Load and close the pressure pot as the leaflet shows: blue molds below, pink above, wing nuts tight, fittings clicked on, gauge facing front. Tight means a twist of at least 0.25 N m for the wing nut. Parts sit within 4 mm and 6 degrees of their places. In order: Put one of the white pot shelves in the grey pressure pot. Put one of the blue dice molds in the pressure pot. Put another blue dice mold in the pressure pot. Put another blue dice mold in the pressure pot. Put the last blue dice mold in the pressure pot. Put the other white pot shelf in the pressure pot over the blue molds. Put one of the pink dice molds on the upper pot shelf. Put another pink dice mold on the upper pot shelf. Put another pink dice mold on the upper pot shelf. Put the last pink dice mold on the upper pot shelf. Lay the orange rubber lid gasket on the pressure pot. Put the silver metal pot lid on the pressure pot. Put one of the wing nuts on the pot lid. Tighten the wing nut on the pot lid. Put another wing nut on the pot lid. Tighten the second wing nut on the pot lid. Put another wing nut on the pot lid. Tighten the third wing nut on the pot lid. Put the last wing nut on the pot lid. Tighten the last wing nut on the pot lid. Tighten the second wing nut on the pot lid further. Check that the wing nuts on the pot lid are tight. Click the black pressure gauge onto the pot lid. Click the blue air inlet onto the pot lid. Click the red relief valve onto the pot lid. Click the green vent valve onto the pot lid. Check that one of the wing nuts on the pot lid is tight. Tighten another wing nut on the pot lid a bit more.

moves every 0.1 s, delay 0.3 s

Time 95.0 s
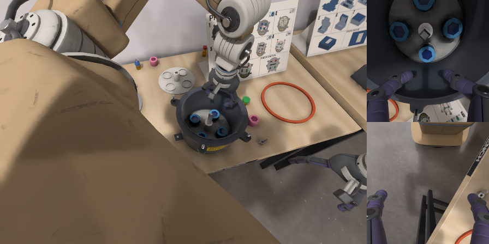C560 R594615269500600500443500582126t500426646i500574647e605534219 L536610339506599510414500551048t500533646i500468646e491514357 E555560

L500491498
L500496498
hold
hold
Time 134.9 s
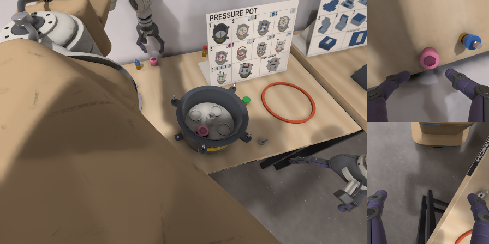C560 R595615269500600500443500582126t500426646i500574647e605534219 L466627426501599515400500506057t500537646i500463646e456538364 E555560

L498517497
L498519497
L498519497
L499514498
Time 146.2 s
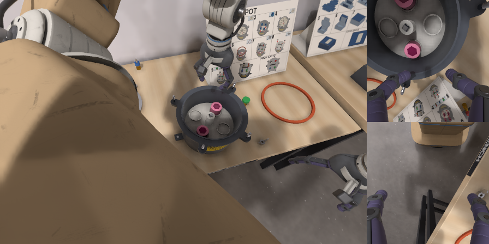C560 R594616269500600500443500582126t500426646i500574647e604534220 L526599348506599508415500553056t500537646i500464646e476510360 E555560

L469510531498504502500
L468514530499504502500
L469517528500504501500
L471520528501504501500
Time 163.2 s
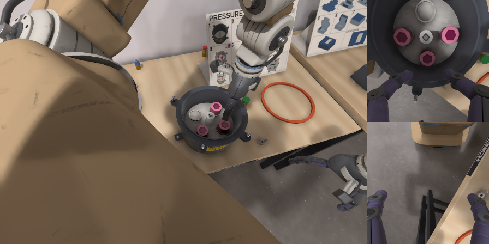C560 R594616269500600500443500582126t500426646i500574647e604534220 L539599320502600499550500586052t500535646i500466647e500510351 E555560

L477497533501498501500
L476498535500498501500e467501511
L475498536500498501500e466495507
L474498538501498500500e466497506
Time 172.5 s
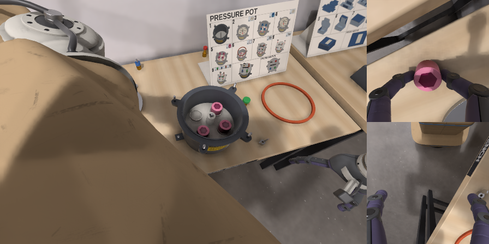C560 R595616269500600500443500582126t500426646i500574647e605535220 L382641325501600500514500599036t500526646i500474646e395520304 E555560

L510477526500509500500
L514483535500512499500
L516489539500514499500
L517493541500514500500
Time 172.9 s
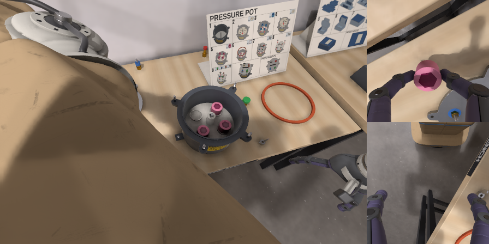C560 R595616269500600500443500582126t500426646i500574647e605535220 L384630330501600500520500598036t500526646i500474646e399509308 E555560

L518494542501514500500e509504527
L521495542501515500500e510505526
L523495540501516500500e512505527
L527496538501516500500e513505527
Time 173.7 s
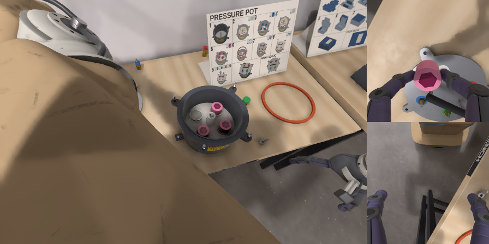C560 R595616269500600500443500582126t500426646i500574647e605534219 L401624365501600499560500580036t500526646i500474646e409510331 E555560

L537500529500518500500
L538501528500518500500
L537501527501518500500
L538501524501518500500
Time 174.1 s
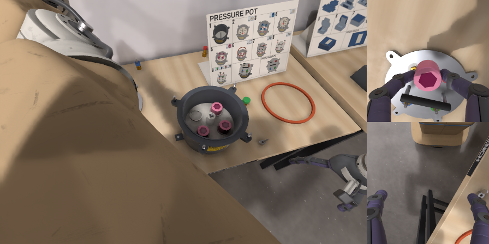C560 R595616269500600500443500582126t500426646i500574647e605535219 L417624379500600499579500561036t500526646i500474646e415514341 E555560

L539500521500518500500
L539500516500518500500
L540500512501518500500
L542498508501518499500
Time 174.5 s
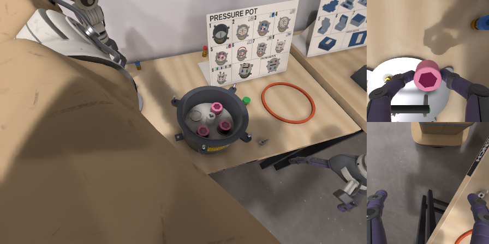C560 R595616269500600500443500582126t500426646i500574647e605535219 L433625390500600499593500538036t500526646i500474646e422522349 E555560

L542496504500517500500
L541496500500518500500
L539496498500518500500e518532510
L532494495501516500500e516516508
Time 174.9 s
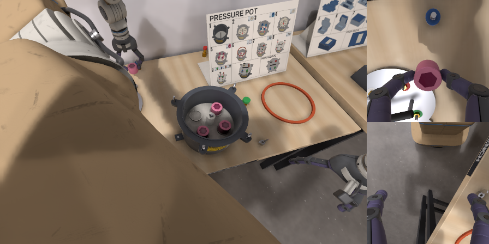C560 R595616269500600500443500582126t500426646i500574647e605535219 L449626395500600499599500515036t500526646i500474646e426530353 E555560

L530491494501515500500e516504508
L526491491500515500500e514498507
L524489487500516500500e511495506
L524486484500517499500
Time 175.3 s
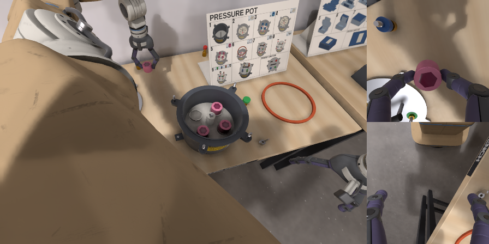C560 R595615269500600500443500582126t500426646i500574647e605534219 L465624395500600499599500489036t500526646i500474646e432540357 E555560

L523483482500518499500
L522483480500518500500
L521484480500518500500
L521484481499518500500
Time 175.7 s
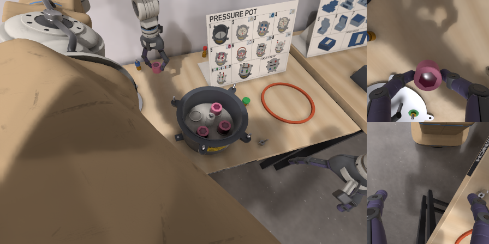C560 R595616269500600500443500582126t500426646i500574647e605535219 L477620390500600500593500462036t500526646i500474646e437538359 E555560

L521484481499518500500
L522484481500518500500
L522484480499518500500
L522484480499518500500
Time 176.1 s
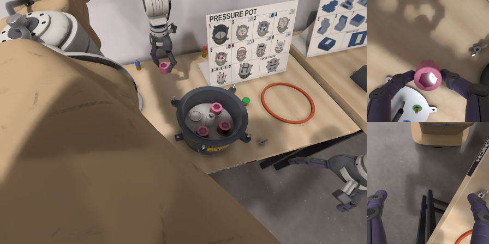C560 R595616269500600500443500582126t500426646i500574647e605535219 L486614382500600500579500438036t500526646i500474646e441532361 E555560

L521484480500517500500
L521484480500518500500e519481501
L521484480499519499500e520479500
L520485479499518499500e519480499
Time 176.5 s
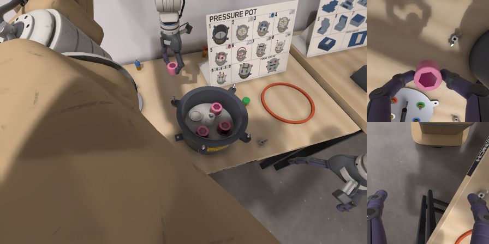C560 R595616269500600500443500582126t500426646i500574647e605535219 L495608375499600500562500421036t500526646i500474646e446528362 E555560

L518488476500518500500e519482499
L514491475500518500500e517488499
L513492473499518500500
L511495472499518500500
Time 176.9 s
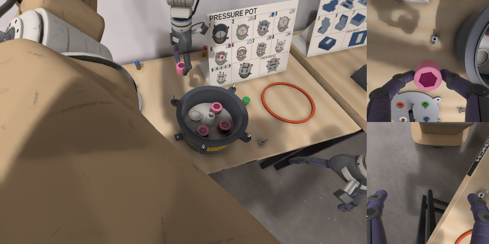C560 R595616269500600500443500582126t500426646i500574647e605534219 L504602367500600500538500408036t500526646i500474646e453519362 E555560

L508497470499518500500
L507498469500518499500
L507499468500518499500
L507500469499518500500
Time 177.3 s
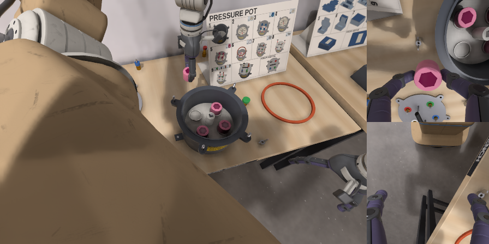C560 R595616269500600500443500582126t500426646i500574647e605534219 L510599356499600500512500401036t500526646i500474646e460515362 E555560

L508502471499517500500
L508507473499517500500e524496497
L505517477500515501500
L503524482500512501500
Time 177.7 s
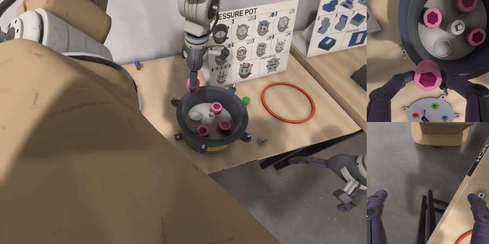C560 R595616269500600500443500582126t500426646i500574647e605534220 L513600343499600500485500401036t500526646i500474646e466512361 E555560

L501528488499509500500
L501529494499506500500
L500527497500503500500
L500522498500502500500
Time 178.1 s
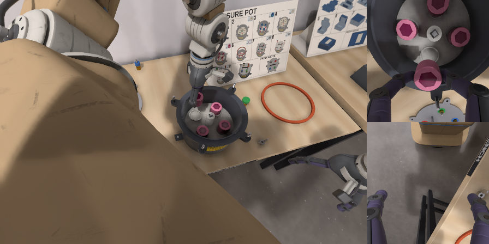C560 R595616269500600500443500582126t500426646i500574647e604535220 L515609333498600500461499408036t500526646i500474646e479516361 E555560

L500517498500502500500
L499510499
L499503499
hold
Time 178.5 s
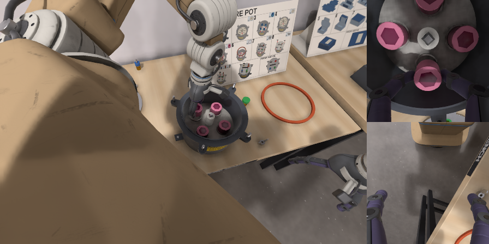C560 R595616269500600500443500582126t500426646i500574647e605535220 L516619332497600500457499410036t500526646i500474646e483522362 E555560

hold
hold
L500500500
L501502501
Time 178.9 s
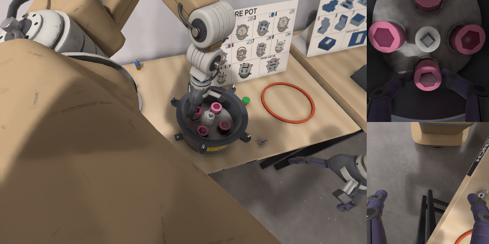C560 R595616269500600500443500582126t500426646i500574647e605535220 L516622332497600500456499410036t500526646i500474646e483524362 E555560

L501503500
L500503499
L499504499i500519495
L499504499
hold
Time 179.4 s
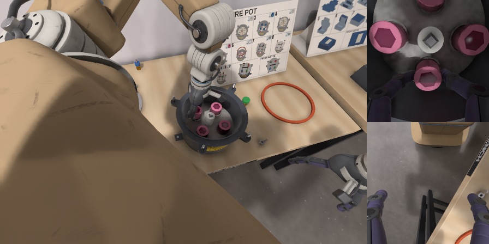C560 R595616269500600500443500582126t500426646i500574647e605535220 L516624333497600500456499410036t500526646i500474646e483525362 E555560

hold
hold
Lt500489497i500514496
Lt500496499i500505499
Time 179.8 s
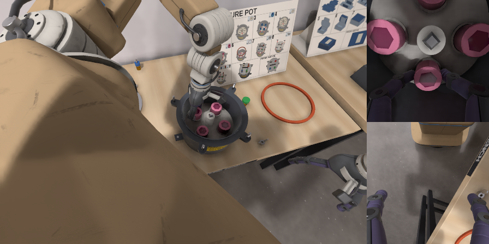C560 R595616269500600500443500582126t500426646i500574647e605535220 L516625333498600500456499410036t500526646i500474646e483526362 E555560

Lt500501500i500499500
Lt500503500i500497500
Lt500505500i500495500
Lt500506500i500495500
Lt500504500
hold
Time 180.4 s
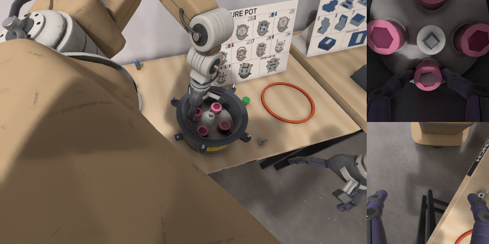C560 R595616269500600500443500582126t500426646i500574647e605535220 L516626333498600500456499410042t500530646i500471647e483526362 E555560

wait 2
L500493498
L499486498
L500479499
L500473499
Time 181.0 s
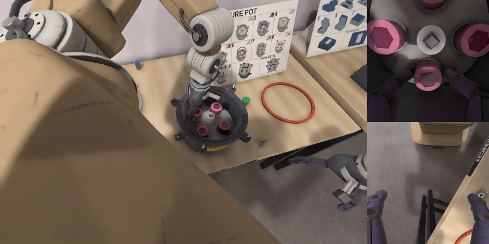C560 R595616269500600500443500582126t500426646i500574647e605535220 L516625333497600500456498410050t500533646i500467647e483525362 E555560

L500466499
L500463499
L500465498
L499470497
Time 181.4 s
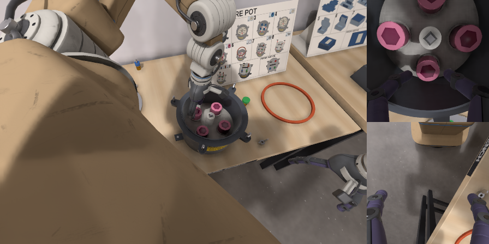C560 R595616269500600500443500582126t500426646i500574647e605535220 L516616333498600500456499410050t500533646i500467647e480519362 E555560

L500477498
L500484499
L500491499
hold
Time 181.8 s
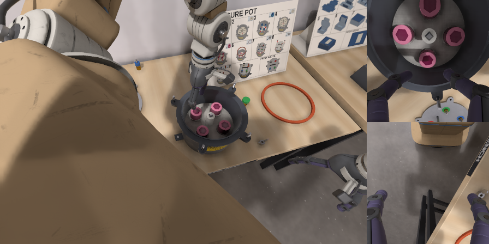C560 R595616269500600500443500582126t500426646i500574647e605535220 L516602333498600500456499410050t500533646i500467647e476511360 E555560

hold
hold
B502499500
B509497500
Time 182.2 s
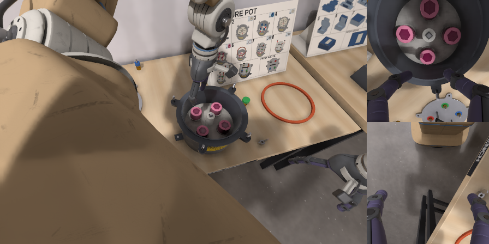C560 R595616269500600500443500582126t500426646i500574647e605535220 L516599333498600500456499410050t500533646i500467647e475510360 E555560

B519494500
B527490500
B533488500
B535488500
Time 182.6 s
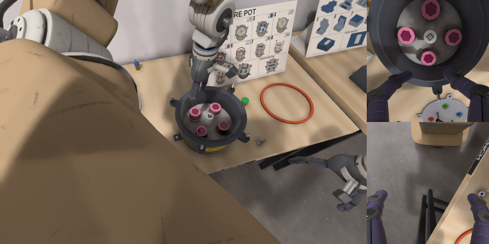C560 R595616269500600500443500582126t500426646i500574647e606535220 L517599333498600500456499410050t500533646i500467647e477510360 E555560

B534488500
B529490500
B523492500
B513495500
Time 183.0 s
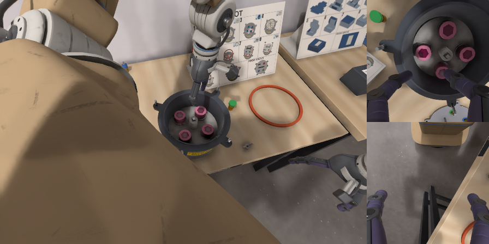C560 R595616269500600500443500582126t500426646i500574647e604535219 L516599333497600500456498410050t500533646i500467647e475510360 E555560

hold
hold
hold
hold
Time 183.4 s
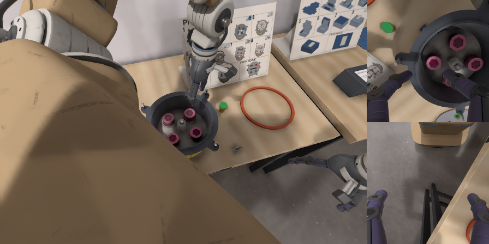C560 R594616269500600500443500582126t500426646i500574647e604534219 L515599333497600500456499410050t500533646i500467647e474510360 E555560

hold
hold
hold
hold
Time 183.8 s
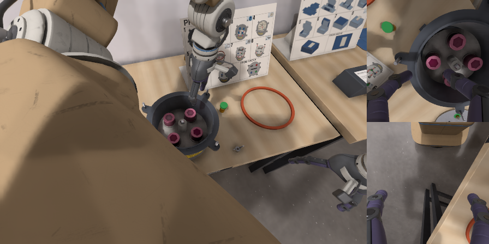C560 R595616269500600500443500582126t500426646i500574647e605535220 L516599333497600500456498410050t500533646i500467647e475510360 E555560

L501499499500498500500t500489500i500511500
L502499499500495500500t500496499i500505499
L504499499500492500500t500497500i500504500
L506499499501490500500t500496500i500505500
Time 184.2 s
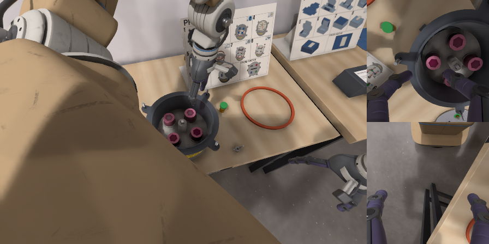C560 R595616269500600500443500582126t500426646i500574647e605535220 L516599333498600500456499410049t500533646i500467647e476510360 E555560

L508498499501487500500t500496500i500504500
L508498499501485500500t500495500i500504500
L509499499500484499500t500496499i500506499
L509499499500483499500t500500501i500501500
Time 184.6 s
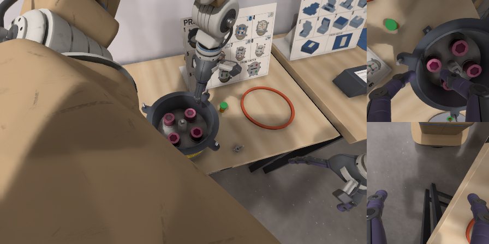C560 R595616269500600500443500582126t500426646i500574647e605535220 L519599334497600500471499404032t500525646i500476646e478510359 E555560

L509499499501482500500t500495499i500507498
L510499499501482500500t500500501i500499501
L511499499500483499500e509494495
L510499499500483499500e509491494
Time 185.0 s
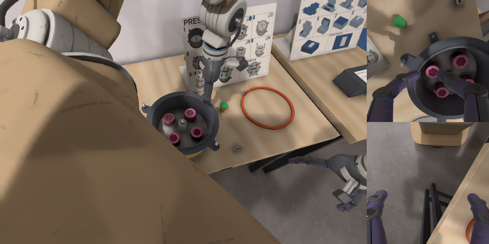C560 R595616269500600500443500582126t500426646i500574647e605535220 L522599334498600499494499400027t500523646i500479646e480511359 E555560

L510498500501482500500t500501500e510494495
L509498500501482500500i500499500
L510499499501482499500
L510498499500483499500
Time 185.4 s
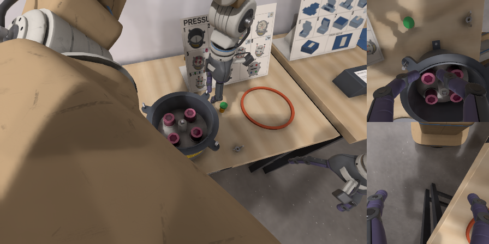C560 R595616269500600500443500582126t500426646i500574647e604535220 L527600334498600499520500402026t500522646i500479647e484509357 E555560

L509498499500483500500
L510499500501482500500
L510499500501482499500
L510499499500482499500
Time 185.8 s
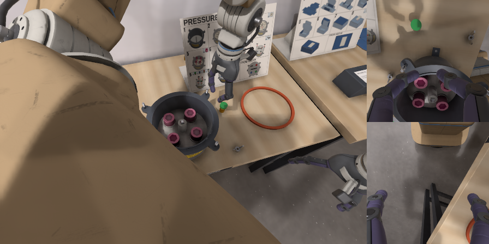C560 R595616269500600500443500582126t500426646i500574647e604535220 L532600334498600499548500412028t500522646i500478647e488509356 E555560

L510499499500483500500
L510499500501482500500
L510499500501482499500
L510499500500482499500
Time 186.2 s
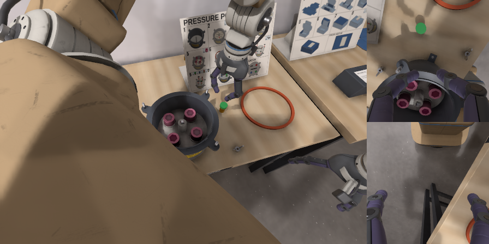C560 R594616269500600500443500582126t500426646i500574647e604535220 L536600335499600499568500426028t500522646i500478647e490510355 E555560

L510502500500483500500
L512506500500483500500
L514509501501482499500e514506495
L516512502501482499500
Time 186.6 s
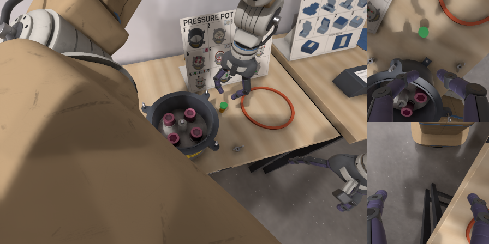C560 R594616269500600500443500582126t500426646i500574647e604535220 L541601336499600499586500450028t500522646i500478647e495512354 E555560

L518516502500482500500
L519520503500483500500
L520522504501483499500
L520523504501482499500
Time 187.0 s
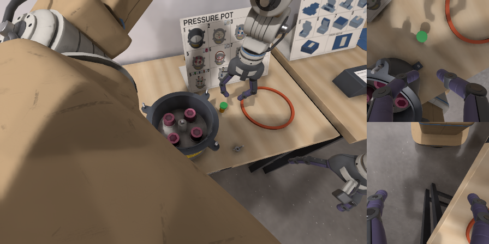C560 R594616269500600500443500582126t500426646i500574647e604535220 L548607337499600499597501475028t500522646i500478647e502516352 E555560

L520524504501482499500
L520524503501483499500
L520524503500483499500
L520524503500482499500
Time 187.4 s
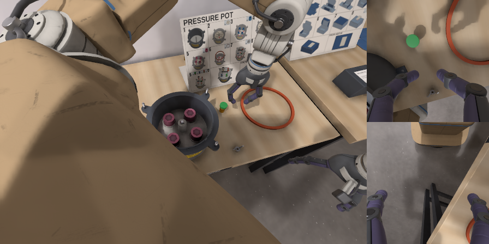C560 R594616269500600500443500582126t500426646i500574647e604535220 L557617339499600499600501501028t500522646i500478647e510524348 E555560

L520524503501483499500
L519522503501484499500
L516518502501487499500
L512514502501489499500
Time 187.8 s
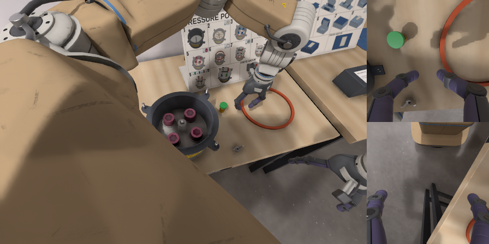C560 R594616269500600500443500582126t500426646i500574647e604535220 L566629341500600499596501527028t500522646i500478647e518534342 E555560

L509509501501492499500
L506504500501495499500
L502501499
hold
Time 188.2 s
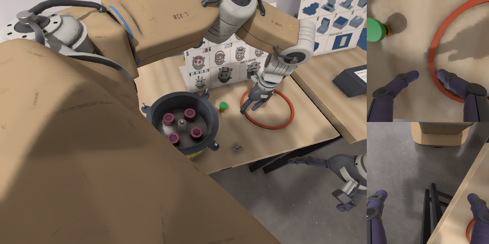C560 R594616269500600500443500582126t500426646i500574647e604535220 L572636342500600500590500543028t500522646i500478647e524541335 E555560

L498499499500500500500
hold
hold
hold
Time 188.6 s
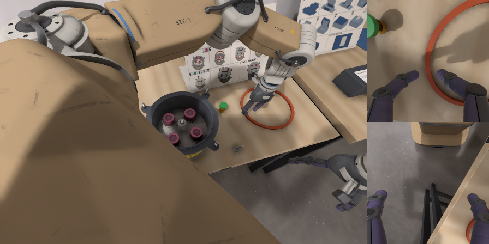C560 R594616269500600500443500582126t500426646i500574647e604535220 L573636342500600500589500545028t500522646i500478647e524542333 E555560

hold
hold
L497498499
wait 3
L497504499
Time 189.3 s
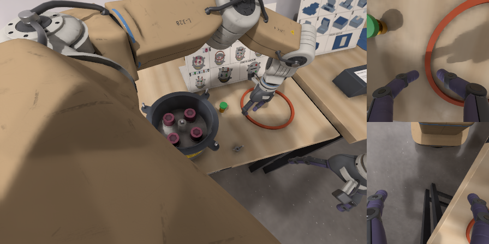C560 R594616269500600500443500582126t500426646i500574647e604535220 L573636342500600500589500545028t500522646i500478647e524542334 E555560

L497509499
L497512498
L498512498
L498510499
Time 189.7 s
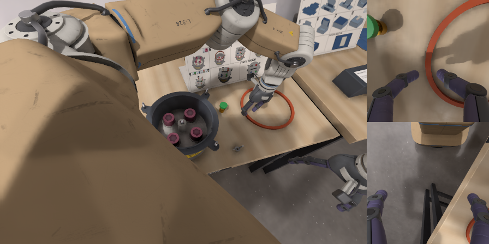C560 R594616269500600500443500582126t500426646i500574647e604535220 L573639343500600500589500545028t500522646i500478647e524544333 E555560

L498506499
L498503499
L499503499
hold
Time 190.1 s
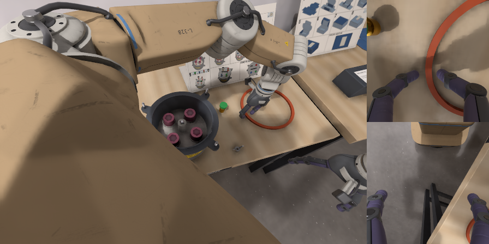C560 R594616269500600500443500582126t500426646i500574647e604535220 L573643342500600500589500545028t500522646i500478647e525547331 E555560

Lt500501500
hold
Li500501500
Lt500496500i500505500
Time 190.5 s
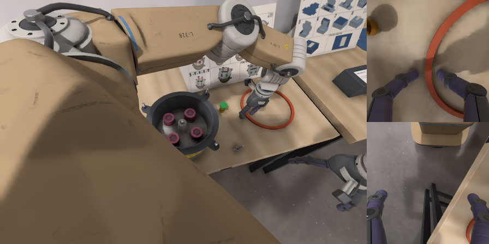C560 R594616269500600500443500582126t500426646i500574647e604535220 L573644343500600500589500545028t500522646i500477646e526548330 E555560

hold
L498501498
Lt500495500i500505500
hold
Lt500495500i500504500
Lt500495500i500504500
